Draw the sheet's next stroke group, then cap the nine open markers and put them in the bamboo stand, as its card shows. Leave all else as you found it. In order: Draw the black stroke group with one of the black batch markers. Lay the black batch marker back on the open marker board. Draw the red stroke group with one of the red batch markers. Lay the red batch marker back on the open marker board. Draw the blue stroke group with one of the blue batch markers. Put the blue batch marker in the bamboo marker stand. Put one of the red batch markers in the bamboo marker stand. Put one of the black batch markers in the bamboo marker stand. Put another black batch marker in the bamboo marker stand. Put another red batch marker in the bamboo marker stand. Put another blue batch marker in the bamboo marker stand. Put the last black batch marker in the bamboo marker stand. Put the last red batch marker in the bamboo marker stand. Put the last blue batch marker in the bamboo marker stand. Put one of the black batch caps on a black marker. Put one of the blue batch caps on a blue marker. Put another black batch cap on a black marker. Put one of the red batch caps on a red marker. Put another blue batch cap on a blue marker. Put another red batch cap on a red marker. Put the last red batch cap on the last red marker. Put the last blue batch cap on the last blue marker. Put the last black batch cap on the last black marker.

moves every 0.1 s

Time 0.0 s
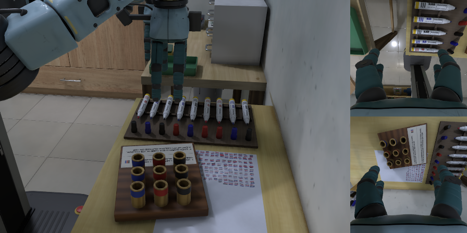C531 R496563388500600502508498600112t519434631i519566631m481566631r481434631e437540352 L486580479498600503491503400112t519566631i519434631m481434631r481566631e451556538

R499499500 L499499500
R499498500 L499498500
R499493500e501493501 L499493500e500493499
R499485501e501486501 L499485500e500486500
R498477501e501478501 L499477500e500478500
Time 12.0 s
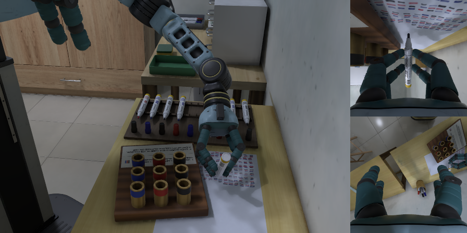C531 R461527322501600502555498583112t519434631i519566631m481566631r481434631e392503319 L522608376496554416600501496011t519513631i519486631m481486631r481513631e481550480

hold
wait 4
L500499501
hold
hold
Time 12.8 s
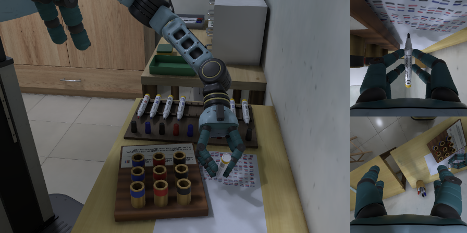C531 R461527322501600502555498583112t519434631i519566631m481566631r481434631e392503319 L523608376497554416600501497011t519513631i519486631m481486631r481513631e481550480

L499499501
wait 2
L499500501
L499502501500500499500
L499504500
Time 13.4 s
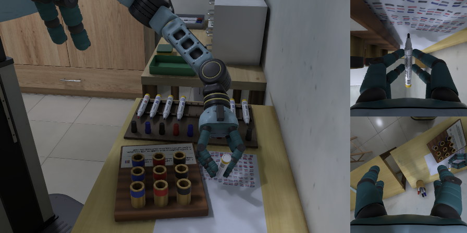C531 R461527322501600502555498583112t519434631i519566631m481566631r481434631e392503319 L523609376497554416600500497011t519513631i519486631m481486631r481513631e481550480

L499505500
L499504500
L499503500
hold
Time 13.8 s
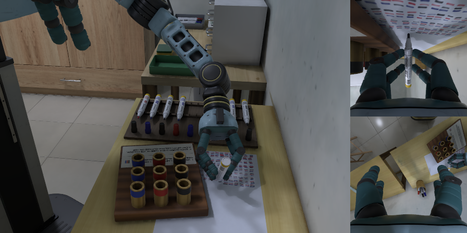C531 R461527322501600502555498583112t519434631i519566631m481566631r481434631e392503319 L523610376497554416600500497011t519513631i519486631m481486631r481513631e480551479

L499501501
L499501501
hold
L499500501
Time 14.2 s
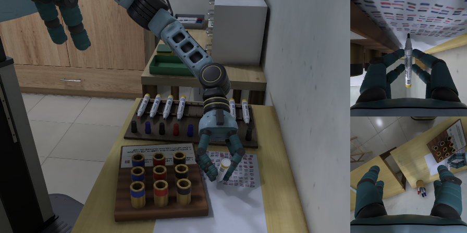C531 R461527322501600502555498583112t519434631i519566631m481566631r481434631e392503319 L523611376497554416600500497011t519513631i519486631m481486631r481513631e480551479

L499500501
L499501501
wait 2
L499499501
hold
L499499500
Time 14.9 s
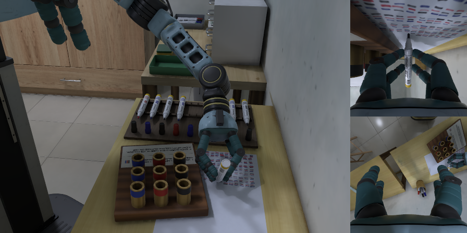C531 R461527322501600502555498583112t519434631i519566631m481566631r481434631e392503319 L523611376497554416600500497011t519513631i519486631m481486631r481513631e480551478

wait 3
L497500501
L495500501
L494501501
L494501500
